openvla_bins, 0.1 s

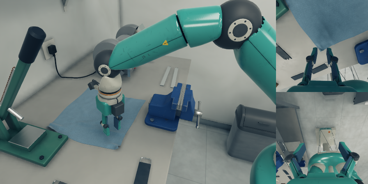R 687 -155 740, -2 82 58, 95 20 -24, 96. L -85 116 594, -5 80 60, 75 -36 55, 29. Camera 1418, 2 -81 -58

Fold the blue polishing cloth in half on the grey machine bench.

128 128 128 128 128 128 255 129 129 127 128 130 129 77
